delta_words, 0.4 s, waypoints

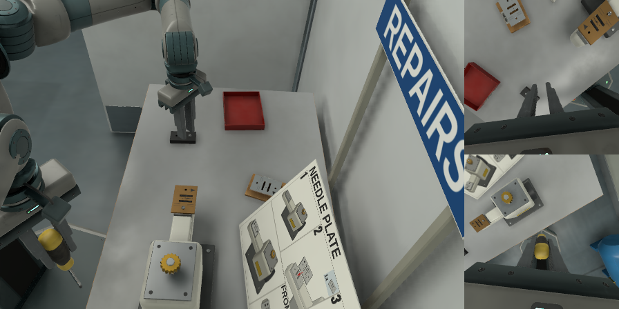R -260 579 286, 0 100 0, -65 0 -76, 29. L -94 733 726, 0 100 0, -61 0 -80, 23. Base. Camera 870, 3 75 66, 100 -4 0

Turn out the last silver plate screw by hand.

R right 0 close 29 L right 2 up 21 near 47 cw 16 B500500500
